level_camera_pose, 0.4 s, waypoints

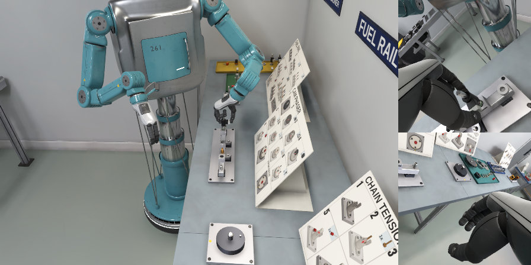R -215 680 929, 0 100 0, 39 0 -92, 37, tips 15 21 124, 21 73 125, 4 73 125. L 69 730 1090, 7 100 3, 99 -7 -9, 20, tips 16 -21 124, 16 -68 125, 7 -45 63. Base. Camera 1704, -3 58 81, 100 6 0
R446670482500600500539500408037t500500500i500500500m500500500 L517682523507600503599493491020t500500500i500500500m500500500 B500500500

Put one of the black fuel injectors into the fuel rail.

L517684522507600503599493491005t502481496i502517495
